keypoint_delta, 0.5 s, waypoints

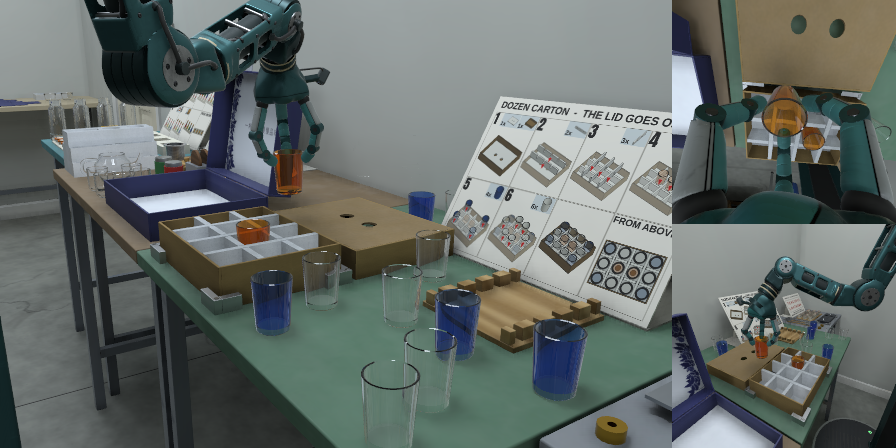R -83 188 1077, 8 99 7, 16 6 -99, 48, tips 0 -32 152, 28 16 152, -28 16 151. Base. Camera 363, 0 28 96, 100 0 0

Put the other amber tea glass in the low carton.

R424517432483501486504499522t500507498i491495497m509493496 B500500500
